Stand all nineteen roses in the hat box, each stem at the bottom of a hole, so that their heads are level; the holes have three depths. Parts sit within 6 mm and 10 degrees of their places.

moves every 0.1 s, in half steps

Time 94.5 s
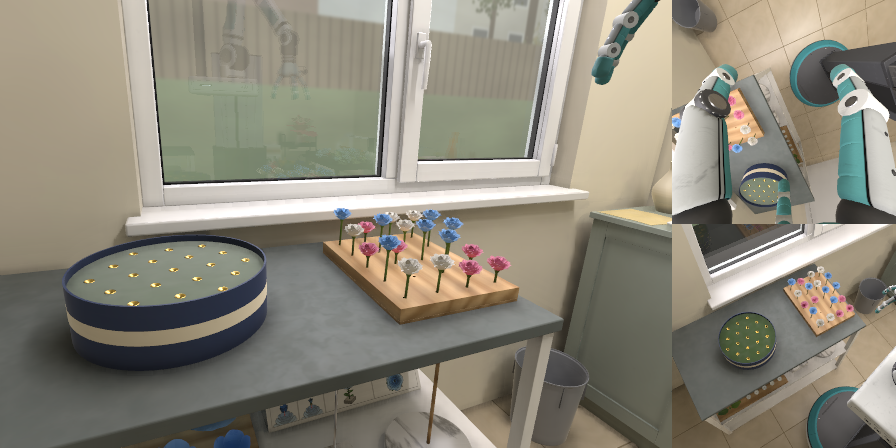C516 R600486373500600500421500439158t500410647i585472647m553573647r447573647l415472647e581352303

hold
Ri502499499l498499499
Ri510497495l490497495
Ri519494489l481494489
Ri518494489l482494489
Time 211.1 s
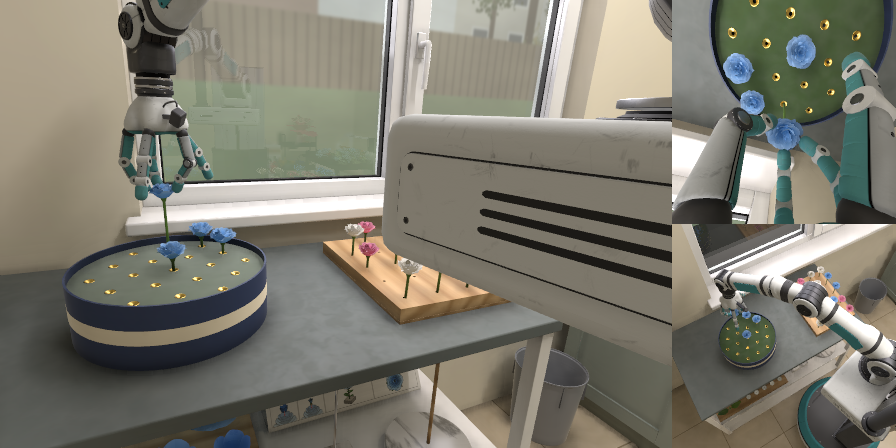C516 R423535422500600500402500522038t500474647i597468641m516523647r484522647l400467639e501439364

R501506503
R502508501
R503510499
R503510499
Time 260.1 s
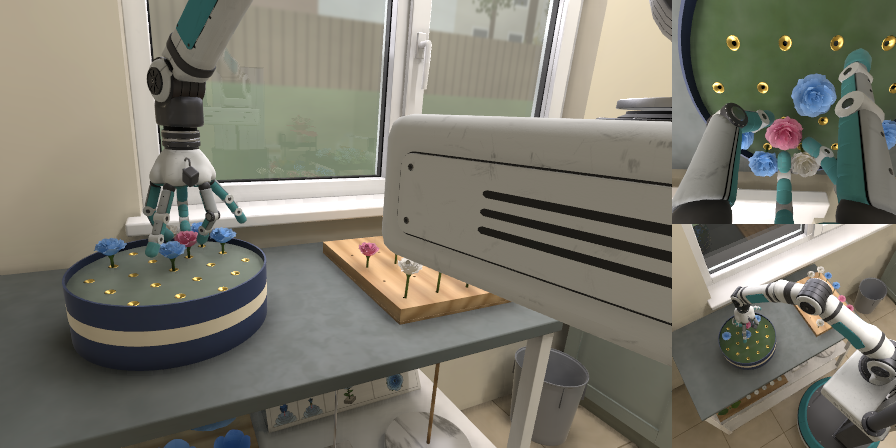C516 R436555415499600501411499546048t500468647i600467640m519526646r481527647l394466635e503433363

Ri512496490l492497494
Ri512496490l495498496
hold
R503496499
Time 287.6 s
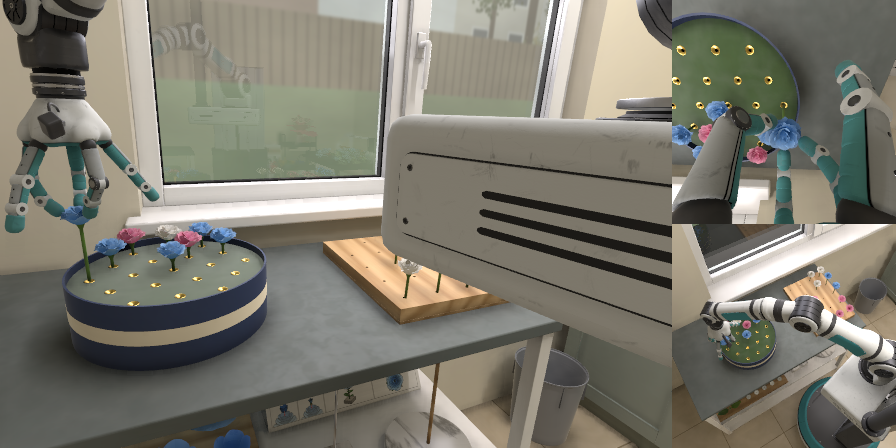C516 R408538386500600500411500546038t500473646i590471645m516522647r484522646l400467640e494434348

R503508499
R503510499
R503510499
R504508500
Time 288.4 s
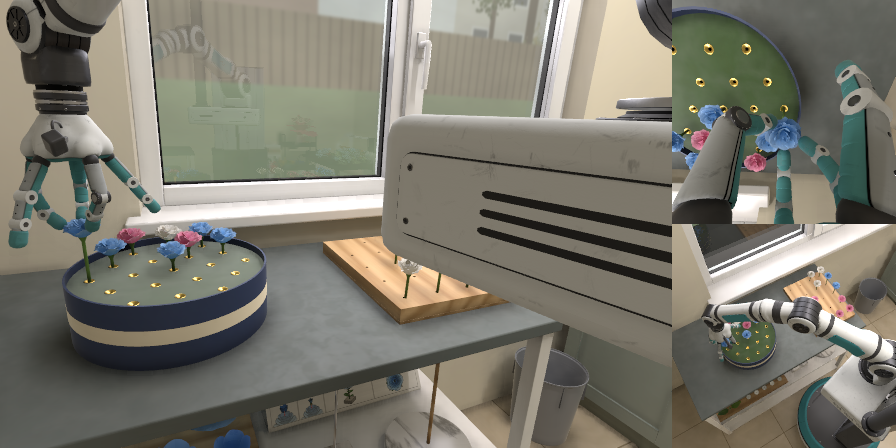C516 R408543386500600500411500546038t500473646i590471645m516522647r484522646l400467640e492436348

R504510500
R504508500
R503506499
hold
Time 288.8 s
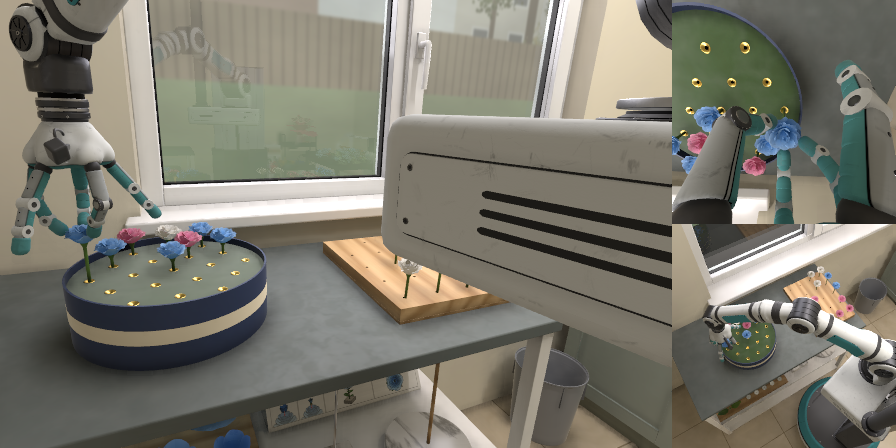C516 R408545386500600500411500546038t500473646i590471645m516522647r484522646l400467640e492437349

R503502499
R503502499
R503502499
R503502499
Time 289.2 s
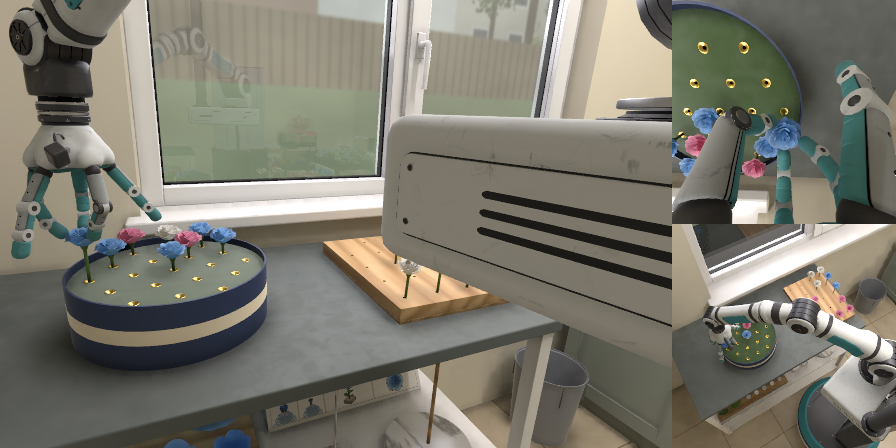C516 R408546386500600500411500546038t500473646i590471645m516522647r484522646l400467640e492438349

R503502499
R503504499
R503506499
R504506500
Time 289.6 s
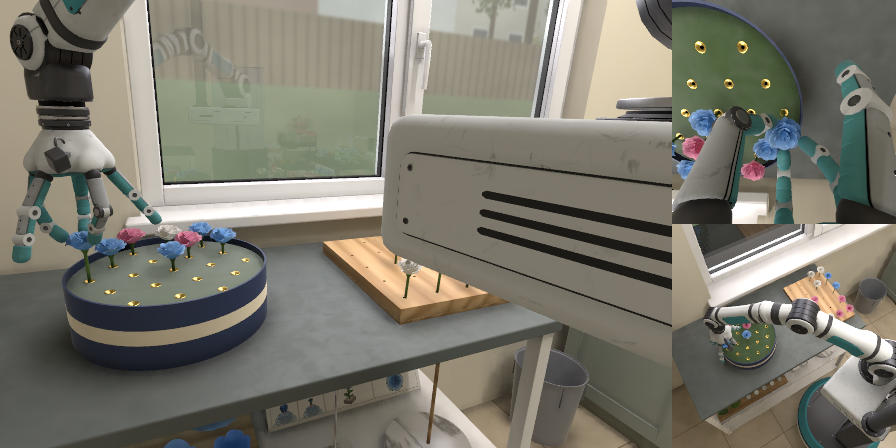C516 R408548386500600500411500546038t500473646i590471645m516522647r484522646l400467640e491439349

R504508500
R504508500
R503506499
R503504499
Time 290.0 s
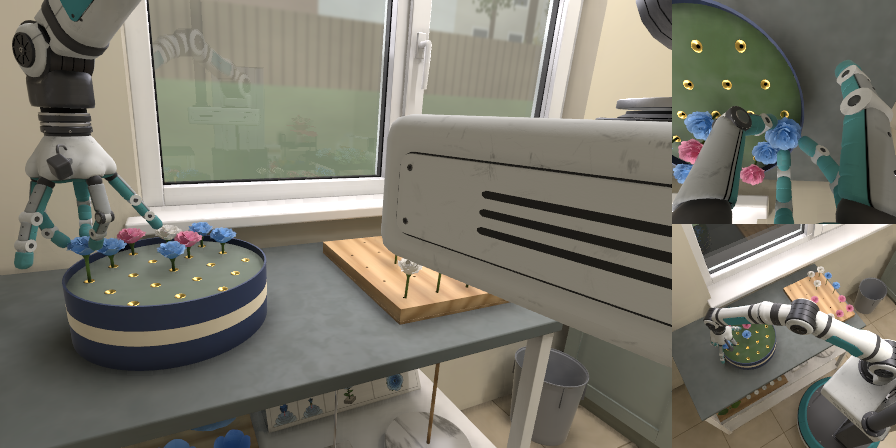C516 R408550386500600500411500546038t500473646i590471645m516522647r484522646l400467640e491440349

R503504499
R503502499
R503502499
R501502498
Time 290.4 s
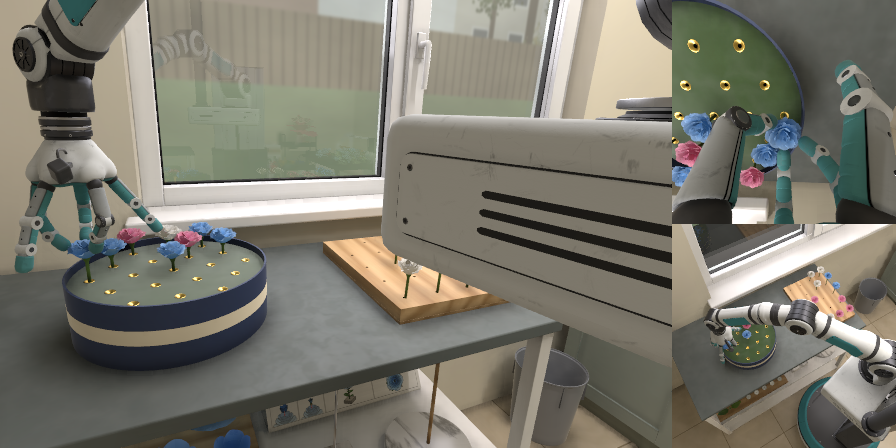C516 R408551386500600500411500546038t500473646i590471645m516522647r484522646l400467640e491441349

R502502497
R504502498
R503504499
R503506499
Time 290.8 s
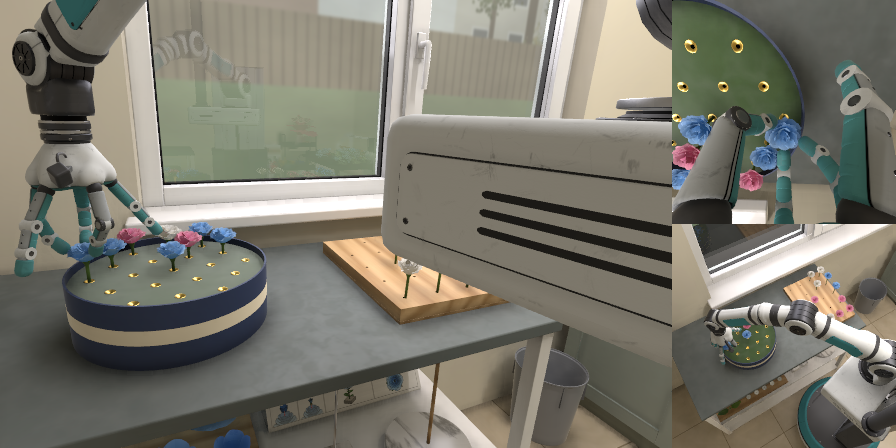C516 R408552386500600500411500546038t500473646i590471645m516522647r484522646l400467640e490441349

R503508499
R503510499
R503510499
R503506499
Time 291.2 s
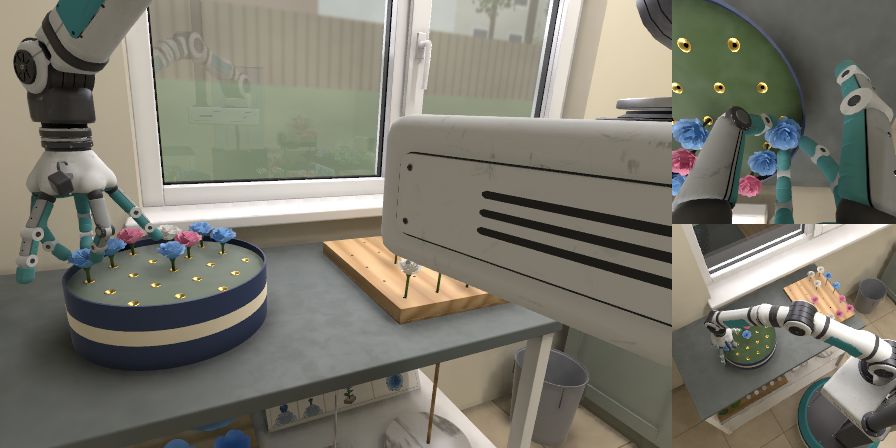C516 R408555386500600500411500546038t500473646i590471645m516522647r484522646l400467640e490443350

R503502499
R504502500
hold
R503498499
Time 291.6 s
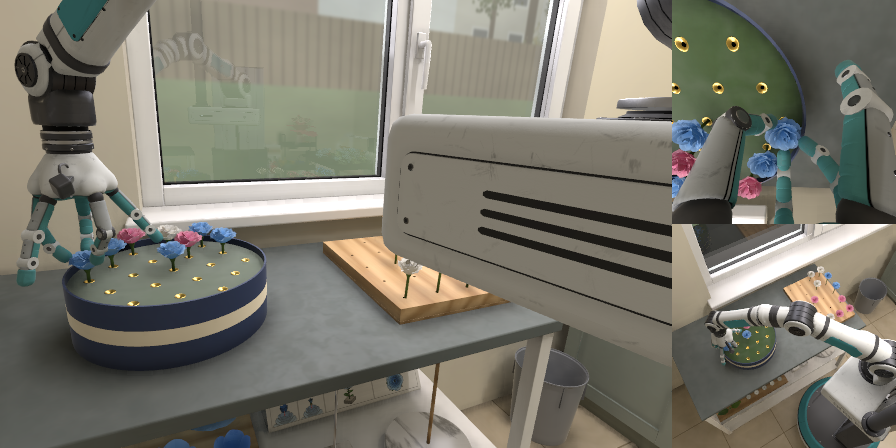C516 R408555386500600500411500546037t500473646i590471645m516522647r484522646l400467640e490443350

hold
hold
Ri499500500m498494497r502497499
hold
hold
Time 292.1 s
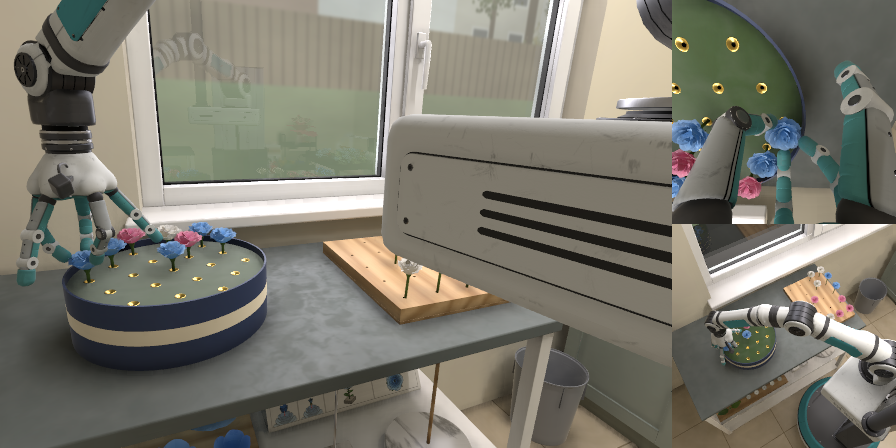C516 R408555386500600500411500546038t500473646i589471645m516522646r484522646l400467640e490443350

Rm497494498
Rt500503499m499497499r501498500
Rt500499500m500500501r499500500
Rm500501500
R506498499t500499500m500501500r499501500
Rm501501500
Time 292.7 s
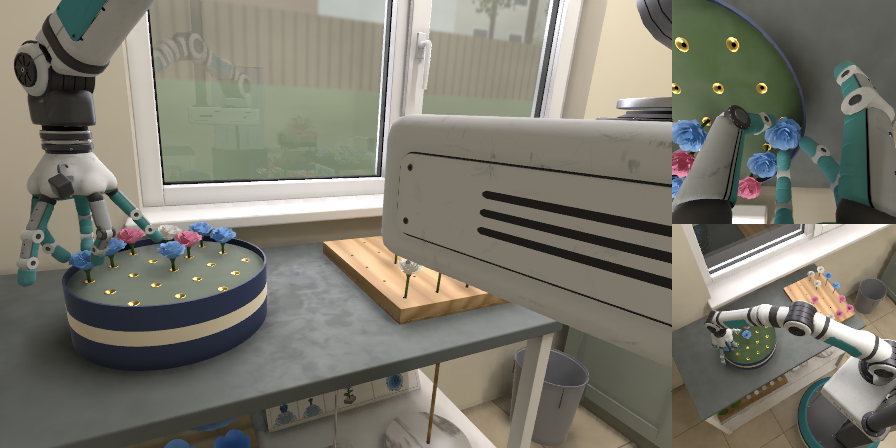C516 R408555386500600500411500546040t500472646i589471645m517523647r483523646l400467640e490443350

R503498499t500498500m502501500r499502500
Rt500497500m503503500r498503500
Rt500496500i503499499l498499499
Ri511496494l493498495
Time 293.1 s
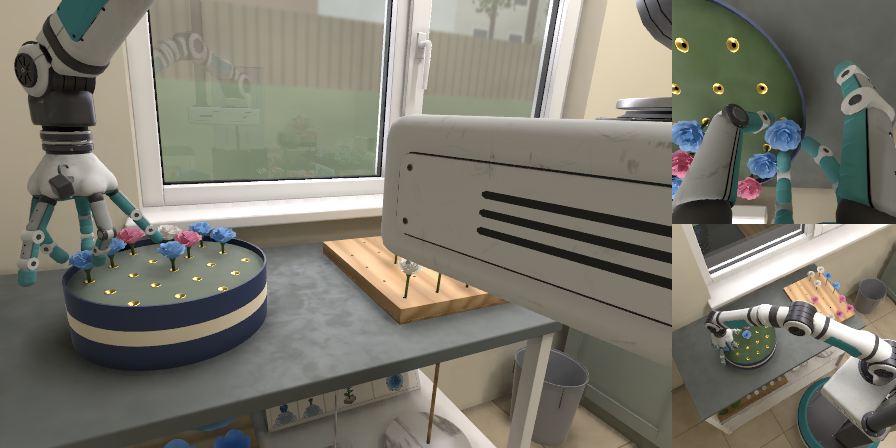C516 R408555386500600500411500546046t500469647i590471645m519525647r481525646l400467640e490443350

Ri513496492
Ri513496492
Ri511496492l496499497
Ri509497494l496499497
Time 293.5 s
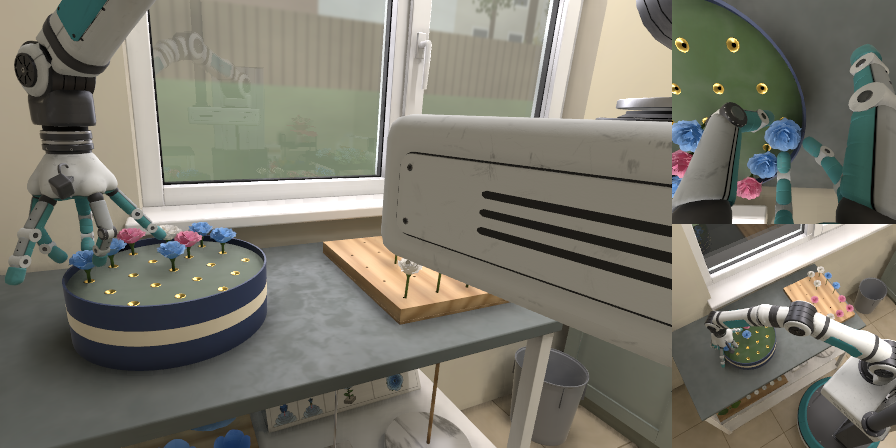C516 R408555386500600500411500546049t500467647i605466636m520526647r481526646l394466636e490443350

Ri508497494l496499497
Rl496499496
R503492499l496499496
R503484499i502500498l496498496
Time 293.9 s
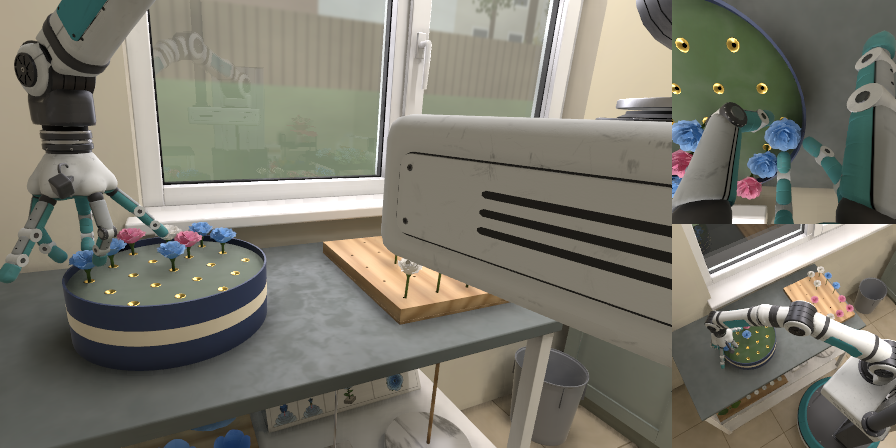C516 R408555386500600500411500546049t500467647i611464631m520526647r481526646l391465632e490443350

R503472499
R503464499i502499498l498499498
R504454500i503499497
R506446501m500501500
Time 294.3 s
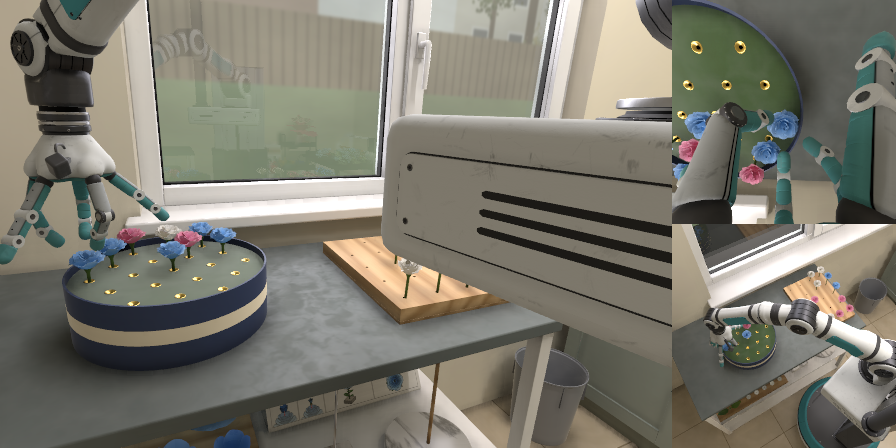C516 R408548386500600500411500546049t500467647i612464630m520526647r481526646l388463629e491438349

R521444504500504500500t500497500i501499498m501503500r498503500
R543450510500510500500
R567466514500514500500t500497500i502499498
R585484515499516502500i502500498m501501500
